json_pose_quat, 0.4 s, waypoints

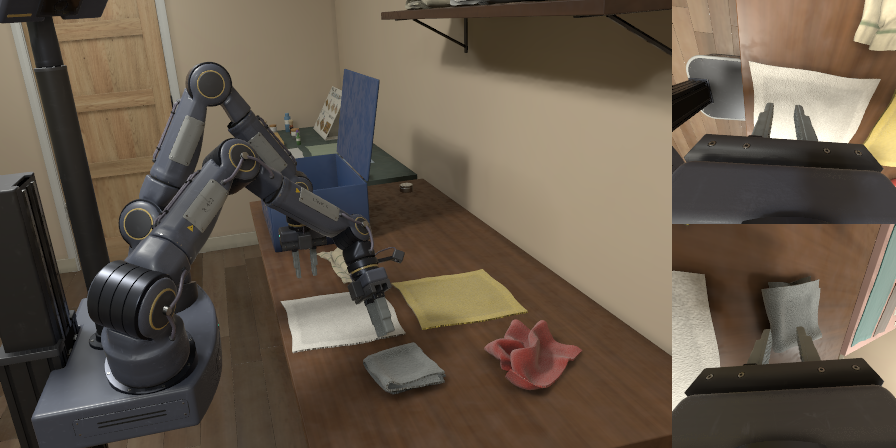R 523 -52 70, 12 -59 -80, 17 -78 60, 35. L 407 241 101, 0 0 -100, 100 0 0, 29. Base. Camera 231 -1137 711, 18 93 -33, 97 -21 -8
{"right": {"position": [0.523, -0.052, 0.070], "rotation": [0.317, 0.942, 0.102, 0.031], "gripper": 0.035}, "left": {"position": [0.407, 0.241, 0.101], "rotation": [0.002, 0.708, 0.707, 0.000], "gripper": 0.029}, "base": [0.000, 0.000, 0.000]}

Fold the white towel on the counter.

{"right": {"position": [0.513, -0.030, 0.090], "rotation": [0.253, 0.946, 0.201, 0.033], "gripper": 0.040}, "left": {"position": [0.417, 0.249, 0.099], "rotation": [0.002, 0.707, 0.707, 0.001], "gripper": 0.033}}
